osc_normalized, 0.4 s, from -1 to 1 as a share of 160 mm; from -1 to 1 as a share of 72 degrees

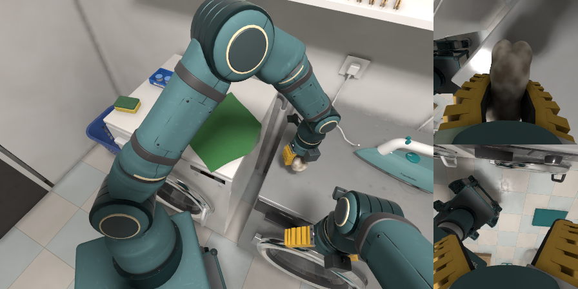R 425 -10 170, 1 0 -100, 86 -50 1, 87. L 543 238 97, 0 0 -100, 99 -16 0, 32. Camera 179 -33 687, 19 55 -81, 95 -31 1

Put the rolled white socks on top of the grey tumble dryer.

[0.000, 0.000, 0.000, 0.000, 0.000, 0.000, -1.00, 0.096, -0.136, -0.377, 0.001, 0.002, -0.025, 0.33]
